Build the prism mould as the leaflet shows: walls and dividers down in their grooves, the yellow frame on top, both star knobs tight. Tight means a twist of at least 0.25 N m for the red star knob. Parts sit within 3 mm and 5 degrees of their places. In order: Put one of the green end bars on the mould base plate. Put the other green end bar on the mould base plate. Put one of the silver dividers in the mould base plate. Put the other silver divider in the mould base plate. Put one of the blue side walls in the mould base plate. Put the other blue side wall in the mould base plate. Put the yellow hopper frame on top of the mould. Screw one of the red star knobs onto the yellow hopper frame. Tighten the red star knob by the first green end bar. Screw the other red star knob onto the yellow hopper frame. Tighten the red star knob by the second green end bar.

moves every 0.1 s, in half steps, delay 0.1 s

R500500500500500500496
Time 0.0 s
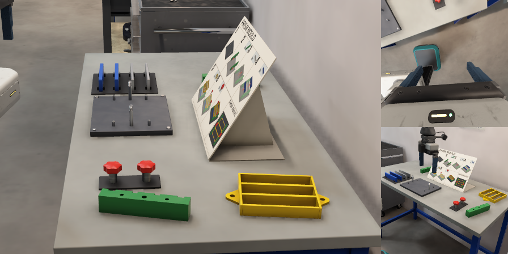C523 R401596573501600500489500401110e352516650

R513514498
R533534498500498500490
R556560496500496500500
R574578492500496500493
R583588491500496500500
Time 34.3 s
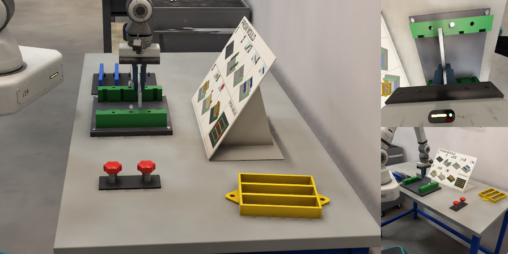C523 R468654669499600499400499490007e427512665

R498504511
R501510504
R500512500
R500512500
R500514500
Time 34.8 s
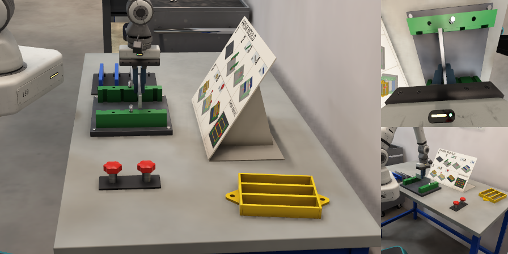C523 R468656671499600499400499490007e428513666

R500516500
R500522500
R500528500
R500532500
R500530500
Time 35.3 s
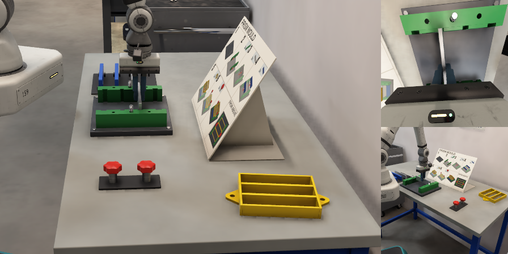C523 R468662671499600499400499490007e433516667

R500524500
R500514500
R500506500
hold
hold
R500504500500500500518
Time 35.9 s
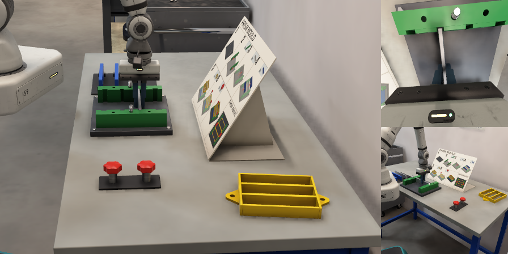C523 R468666671500600499401500490007e437520667

hold
hold
hold
hold
hold
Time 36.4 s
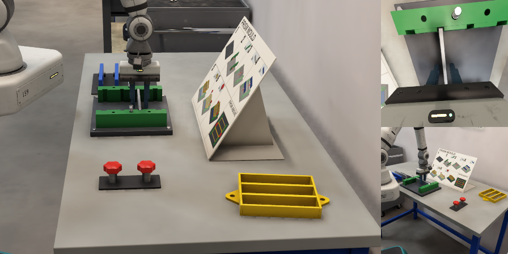C523 R468667671500600499401500490025e438520668

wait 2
R499468498
R498438507500500500503
R492434543
R487450584500500500504
R484468614
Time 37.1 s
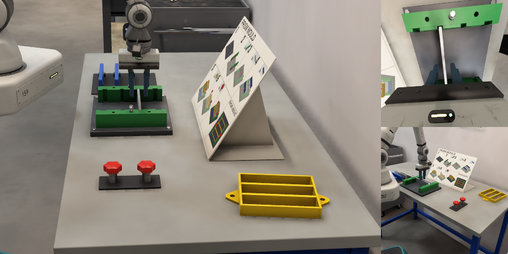C523 R467657674500600500400500490028e429514669

R482482623
R480490627
R481494629500500500504
R482494630
R481492629
